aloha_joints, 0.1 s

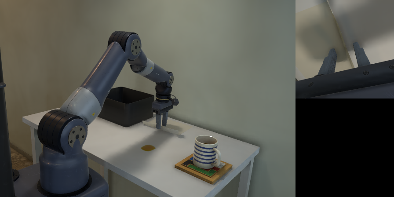R joints -7 55 59 0 66 93, 633 66 27, 0 -1 -100, -100 -7 0, 40. Torso joints 531. Base. Camera -377 -680 534, 74 61 -29, 65 -76 5
[-0.117, 0.967, 1.029, -0.007, 1.147, 1.619, 0.36, 0.531, 0.000, 0.000, 0.000]

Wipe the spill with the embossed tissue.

[-0.117, 0.980, 1.036, -0.007, 1.125, 1.620, 0.36, 0.531, 0.000, 0.000, 0.001]
